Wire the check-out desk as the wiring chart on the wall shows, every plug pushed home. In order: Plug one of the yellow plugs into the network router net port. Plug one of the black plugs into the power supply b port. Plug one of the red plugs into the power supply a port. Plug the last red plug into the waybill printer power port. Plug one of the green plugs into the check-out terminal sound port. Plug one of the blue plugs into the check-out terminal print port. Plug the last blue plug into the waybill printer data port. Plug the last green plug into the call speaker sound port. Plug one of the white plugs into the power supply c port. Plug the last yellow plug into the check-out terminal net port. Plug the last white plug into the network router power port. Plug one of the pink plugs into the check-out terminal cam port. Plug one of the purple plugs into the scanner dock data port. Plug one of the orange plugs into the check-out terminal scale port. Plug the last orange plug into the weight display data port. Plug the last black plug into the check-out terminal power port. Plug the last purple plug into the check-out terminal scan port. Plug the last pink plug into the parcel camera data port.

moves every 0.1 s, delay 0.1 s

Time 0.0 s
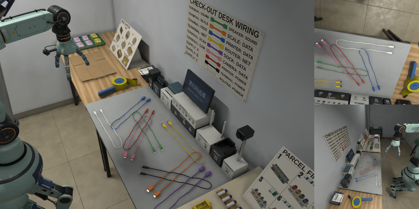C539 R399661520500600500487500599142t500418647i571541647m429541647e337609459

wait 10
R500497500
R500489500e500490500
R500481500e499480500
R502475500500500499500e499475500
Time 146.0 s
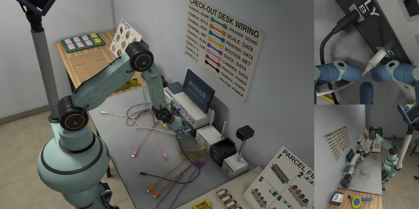C539 R538767521555581522570470436014t500485633i513508633m487507632e481634498

R492485497500485501500t500495500i505502500m496503501
R493487499500482501500
R494489500499482501500m497502500
R494490500499483501500
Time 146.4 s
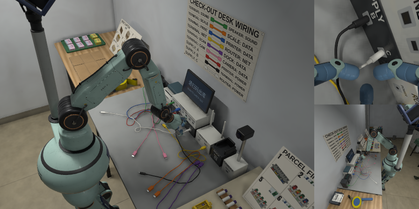C539 R535760520548581533583470453022t500480633i516509633m483510633e479627492

R494491500499483502500
R495492501499483502500
R495493501499482501500
R494493501499482501500
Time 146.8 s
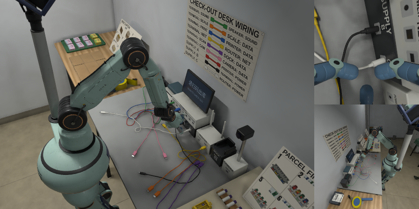C539 R532756521537583543593471477024t500480633i518510633m483510632e477624487

R493493502499482501500
R493493502499481501500
R493495502499481501500
R492497503499481501500
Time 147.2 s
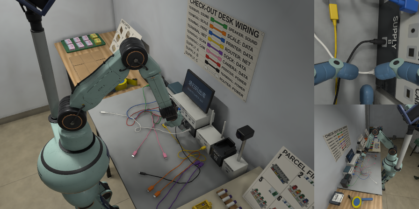C539 R529753522523584550596472504024t500480633i518510633m483510632e477622483

R491499503499481501500
R491502503499481500500
R492504503499481500500
R492506503499481500500
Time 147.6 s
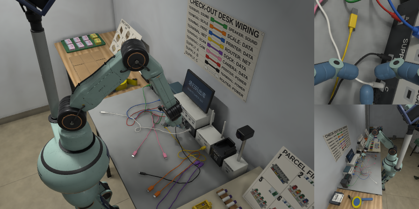C539 R524754523508585552591472531024t500480633i518510633m483510632e478623482

R492508503499481501500
R493509504499481500500
R494509505499482500500
R495510505499483500500
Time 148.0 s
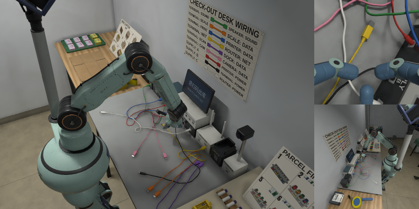C539 R521757525493586551578473556024t500480633i518510633m483510632e481627484

R497511505499485500500
R498511505499487500500
R498511505499489500500
R498511505500494500500
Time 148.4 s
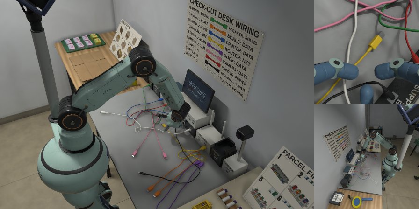C539 R519762527482586547564474573024t500480633i518510633m483510632e485633486

R497512505500498500500
R499507503
hold
hold
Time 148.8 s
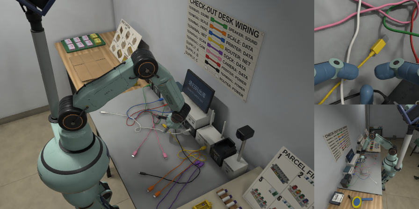C539 R518766528480587546561474575024t500480633i518510633m483510632e487637488

R496505507500503500500
R493510515500507500500
R492512518500508500500
R492513518500507500500
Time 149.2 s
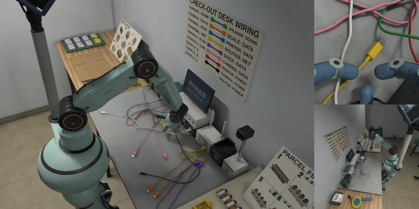C539 R516768532483587547566474571024t500480633i518510633m483510632e487637490

R494513514500504500500
R496514509
R498512505500501500500
R499509502
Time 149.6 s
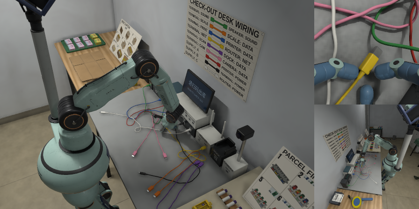C539 R514774538485587548570475567024t500480633i518510633m483510632e487641495

R500505500
hold
hold
hold
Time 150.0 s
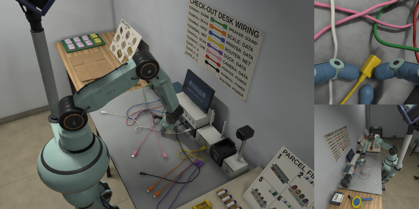C539 R514776538485587547570475567023t500481632i518510633m483510632e488642496

hold
hold
hold
R500503501t500505501i495498500m504498501
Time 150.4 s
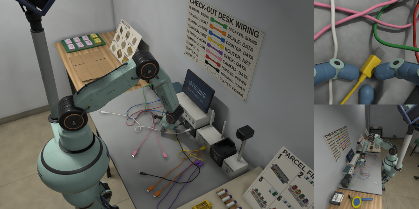C539 R514776538485587547570475567023t500481632i518510633m483510632e488642496

Rt500505500m504498500
R500503500t500505500i495498500m504497500
R500504501t500505500i495497500m505497500
Rm504497500
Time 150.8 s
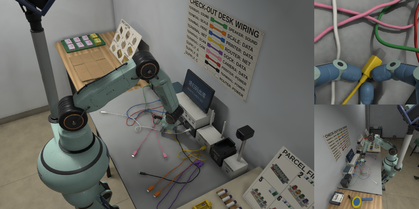C539 R514776538485587547570475567015t500485633i513508633m487508633e488643496

Rt500504500i495497500m505497500
Rt500499500m505497500
Ri495496499m500500499
Rt500500499
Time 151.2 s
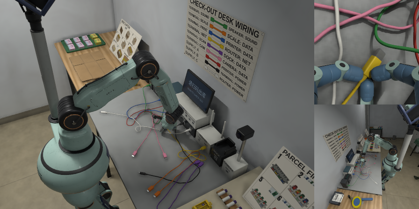C539 R514776538485587548570475567010t500486633i513507633m491506634e488642495

hold
Rt500503499i496498498m505497498
Rt500505497i493496495m508495495
Rt500507496i490494493m511493493
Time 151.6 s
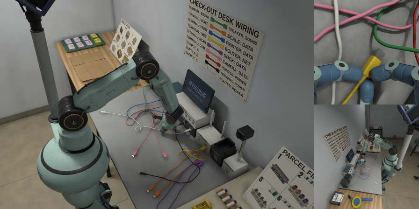C539 R514776538485587548570475567010t500486633i512507633m491506633e488643495

R500503500
R501500500
R501496501t500505497
R501493501m509494493
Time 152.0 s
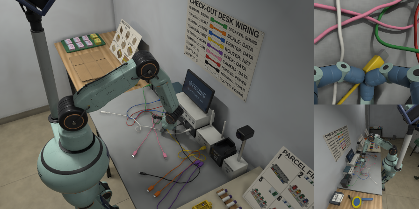C539 R514776538485587548570475567002t500488631i507502628m493505632e488642495

R500490500i497499499m508495494
R500487500t500504498i498500500m506496495
R500486500
R499488500
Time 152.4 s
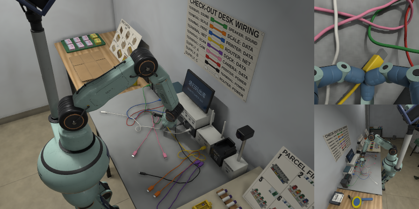C539 R514771538486587548570475567002t500489631i507502629m493505633e486639495

R500491500m507495495
R500494500
hold
hold
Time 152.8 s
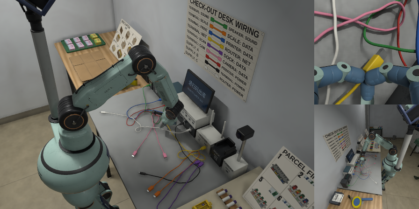C539 R514767538486587548570475567002t500489632i507502629m494505633e484636494

hold
hold
R500494500500503500500
R500488499500506500500
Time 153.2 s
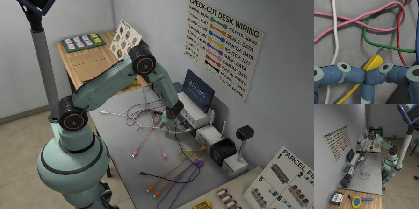C539 R514767538486587548570475567002t500489632i507502629m494505633e484636494

R499486498500510500500
R499486496501514501500
R499487493501517501500
R499489490500518500500
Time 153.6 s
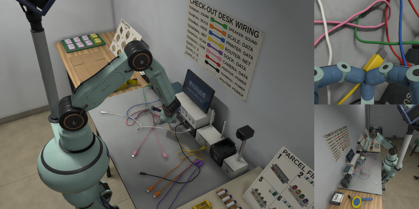C539 R514761537494586551581475553002t500489632i507502629m494505633e480630492

R500492489500518500500
R500494489501518500500
R500494489501518500500
R499494489501519500500
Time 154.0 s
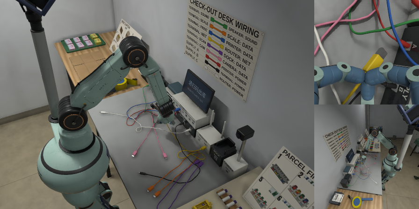C539 R514757532508586551593474528002t500489632i507502629m494505633e476624490

R500494490501519500500
R500493491501518500500
R501492492500518500500
R501491494500518500500
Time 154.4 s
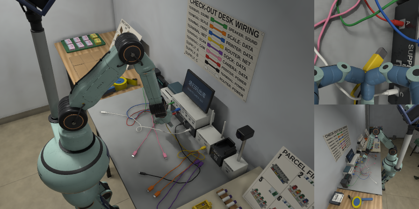C539 R515754527522585548597474500001t500489632i507502629m494505633e473619488

R502490496501518500500
R502490496501519500500
R503489497501519500500
R503488498500518499500
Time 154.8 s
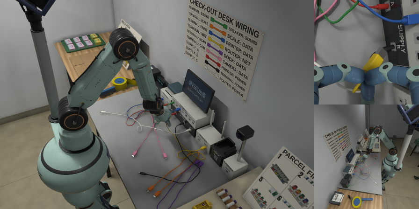C539 R516750525535584541593475473001t500489632i507502629m494505633e468615489

R504490498500518499500
R507492499501518499500
R509498501501518500500
R510504504500516500500
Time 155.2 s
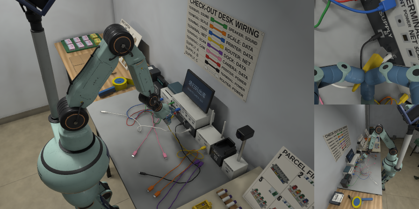C539 R519746524545584531582475449001t500489632i507502629m494505633e462612491

R510508505500515499500
R509509505500513499500
R511510506500510499500
R513511507500507499500
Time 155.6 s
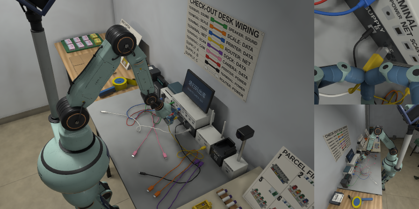C539 R523749526551583521569474433001t500489632i507502629m494505633e464615497

R514508508
R513504507500501500500
R507502504
hold
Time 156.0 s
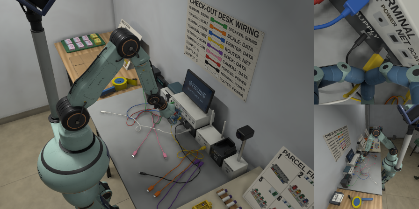C539 R529752529552583519566474429001t500489632i507502629m494505633e467619500

hold
hold
hold
R501500500
R502499501500501500500
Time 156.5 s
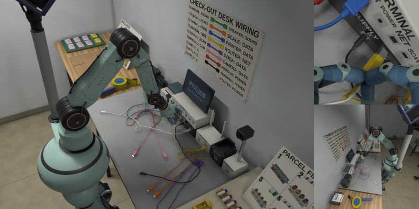C539 R529753529553583519566474429001t500489632i507502629m494505633e467620500

R504499502500502501500
R505500503
R505500503499501500500
R505499503499502500500
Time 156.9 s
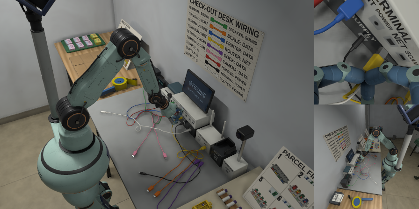C539 R530752530552583518565475428001t500489632i507502629m494505633e468620501

R504499503499502501500
R504500503
R505500503
R506500502
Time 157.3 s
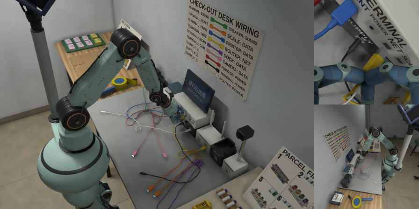C539 R532752531552584515563474427001t500489632i507502629m494505633e468621502

R505500502
R505499503
R505499503
R506500503t500505498i496499499m507494494
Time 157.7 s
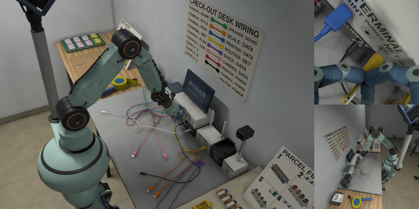C539 R534752532552584515563474427001t500489632i507502629m494505633e468621502

R506500503t500505497i495499498m508494493
R507500503t500506496i494498497m509494492
R508500504t500507496m510494492
R509500504
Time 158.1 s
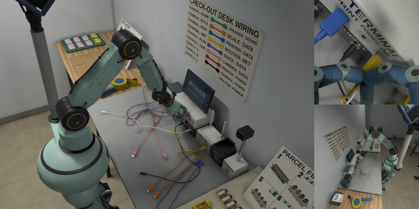C539 R536752533552584515564474427001t500489632i506502629m493504633e469622502

R509501504
R508500504
R501501501500500500500
R501501500
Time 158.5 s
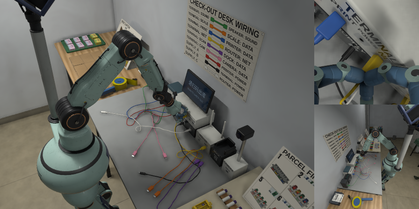C539 R537752534551585515564475427001t500489632i506502629m493504633e469623502

hold
hold
hold
hold
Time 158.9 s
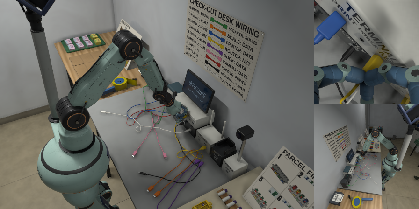C539 R537752534551585515564475427001t500489632i506502629m493505633e469622502

R501500500500501499500m511493492
R499500499t500505496i496499498m508495493
R497500498t500501499i501502501m502498497
R496500497t500497500i506505503m495502499
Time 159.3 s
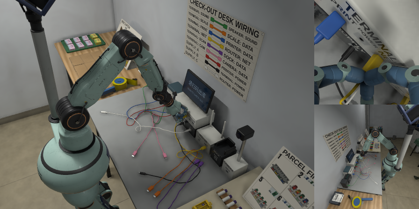C539 R537752534552584515563474427001t500489632i506502630m493505633e469622502

R495499497t500496501i507506503m493503500
R493497497
R489489496500498500500t500498500i503502501
R485482496500496500500
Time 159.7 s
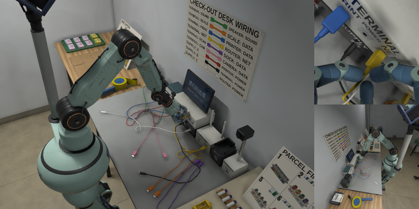C539 R534752532552584515563474427012t500486633i512507632m488507633e468621502

R478484499500492500500
R473490504500488500500t500495500i504502500m496502500
R473496507500486501500
R472500509500484501500
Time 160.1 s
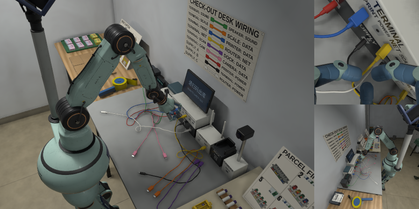C539 R525745532550584521571474435016t500484633i514508633m486508633e462614499

R472502510499482501500i502501500
R473501511499481500500
R474501511500481500500
R475502510500481501500
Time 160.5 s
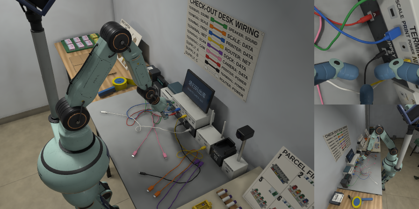C539 R513745537543584532586473456023t500480633i517510633m483510633e459612498

R476501509500481501500
R477501509500481501500
R477501509500481501500
R478501509500482500500
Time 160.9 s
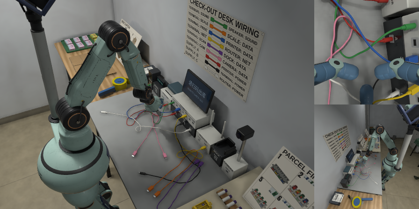C539 R502746542532585543595474482024t500480633i517510633m483510633e457611498

R479501508500482500500
R480501508500481501500
R480501508500481501500
R480501508499481500500
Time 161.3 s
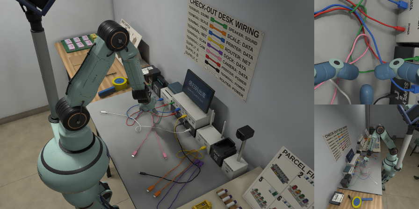C539 R492746546519585549596474509024t500480633i517510633m483510633e457610498

R480500508499481500500
R480500509500482500500
R480500509500482501500
R481501508500481501500
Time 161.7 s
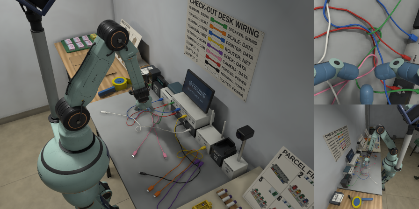C539 R483746550505585552589473536024t500480633i517510633m483510633e456610499

R481501508500481500500
R481501508500482500500
R480500509500481500500
R481501509499481500500
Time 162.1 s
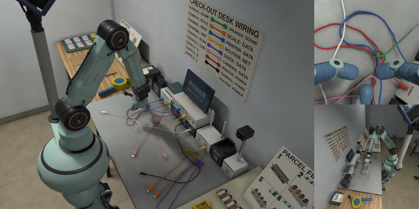C539 R474746553490586551576474560024t500480633i517510633m483510633e456611501

R481502509499482500500
R480502509500482500500
R479502509500482500500
R479502509500481500500
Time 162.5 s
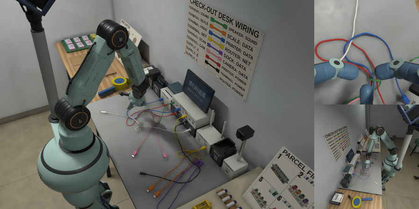C539 R464747557477586545556474579024t500480633i517510633m483510633e455613505

R479503510500481500500
R479504510499482500500
R478505510499481500500
R477506510500481500500
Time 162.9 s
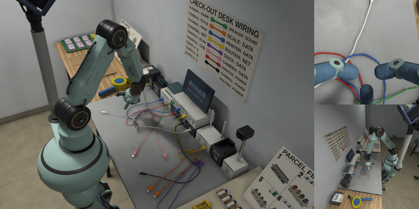C539 R455748561465587536531474592024t500480633i517510633m483510633e453615511

R477507511500482501500
R476508511500482500500
R475511511500482500500
R474512512500482500500
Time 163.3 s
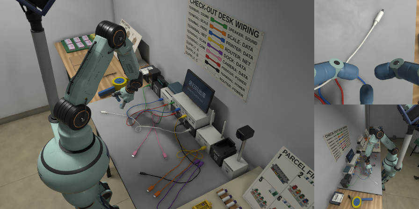C539 R444752565457587524504475597024t500480633i517510633m483510633e450619518

R475514511500483500500
R476516510500484500500
R480518508500487500500
R484519505500490500500
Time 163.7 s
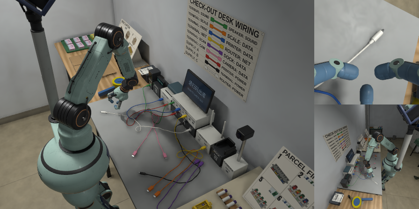C539 R433758570452587512478475594024t500480633i517510633m483510633e447625528

R489518503500494500500
R493514502
R496508500
hold
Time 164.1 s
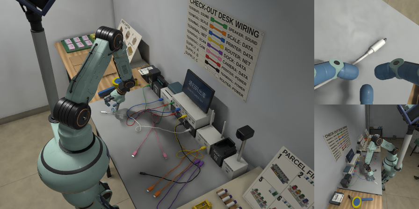C539 R427766572451587507469476592024t500480633i517510633m483510633e445631534

hold
hold
R489506501501499500500
R478512501
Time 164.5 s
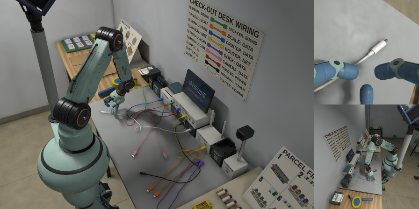C539 R427766572451587507469475592024t500480633i517510633m483510633e445632535

R476516500500499500500
R480517500
R489515500
R496512500
